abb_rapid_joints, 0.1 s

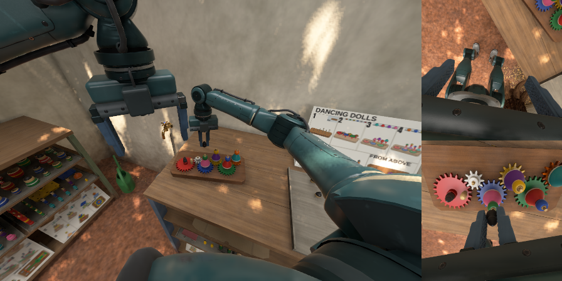R joints 76 28 -68 68 78 -104 53, 553 -190 162, -11 3 -99, -27 -96 0, 16. L joints 110 12 -75 96 -67 106 -89, 352 -14 377, 0 0 -100, 0 -100 0, 110. Torso joints 469. Base. Camera 109 -33 549, 72 -30 -62, -39 -92 0
T_ROB_R: MoveAbsJ [76.1,27.8,-67.5,68.3,77.7,-103.8,53.5], vmax, fine, tool0;
T_ROB_R: g_MoveTo 16.4;
T_ROB_L: MoveAbsJ [110.2,11.6,-74.7,96.3,-67.3,106.0,-89.3], vmax, fine, tool0;
T_ROB_L: g_MoveTo 110.0;
Set_torso [468.7];
Set_base [0.0,0.0,0.0];

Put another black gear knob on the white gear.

T_ROB_R: MoveAbsJ [77.8,21.6,-68.3,58.6,75.9,-102.2,49.1], vmax, fine, tool0;
T_ROB_R: g_MoveTo 9.5;
